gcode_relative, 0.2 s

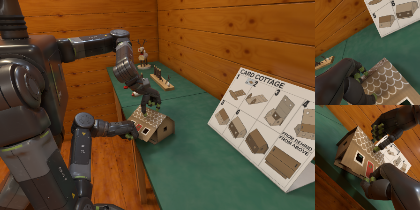R 297 2 28, 46 -10 -88, 88 14 44, 0, tips 34 65 101, 21 42 63, 6 40 64, -10 38 59, -22 37 55. L 389 69 114, -4 -1 -100, -93 -38 5, 32, tips 15 -15 124, 15 -81 126, 6 -44 74, -10 -40 66, -21 -39 60. Base. Camera 197 -636 503, 27 86 -44, 95 -32 -4

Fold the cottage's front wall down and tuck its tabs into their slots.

T1 G91 G1 X0.7 Y0.0 Z-0.4
T2 G91 G1 X1.1 Y-0.9 Z0.0 A0.0 B0.0 C0.0 S28.8
T2 M100 (index) 0.5 1.0 0.1
